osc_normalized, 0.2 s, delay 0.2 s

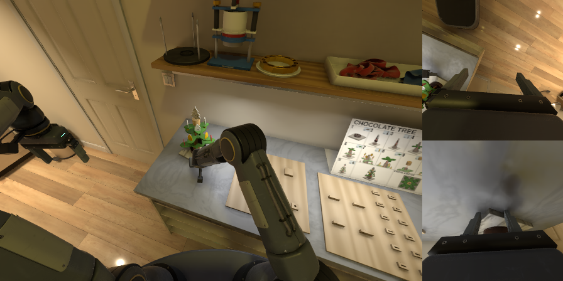R 597 42 880, 51 4 -86, -8 100 0, 52. L 400 464 1188, 0 0 -100, 0 100 0, 110. Base. Camera 53 0 1611, 70 -2 -71, -3 -100 0

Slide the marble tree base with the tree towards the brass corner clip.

[0.034, -0.003, 0.003, 0.000, 0.000, 0.000, 0.06, 0.000, 0.000, 0.000, 0.000, 0.000, 0.000, -1.00, 0.000, 0.000, 0.000]
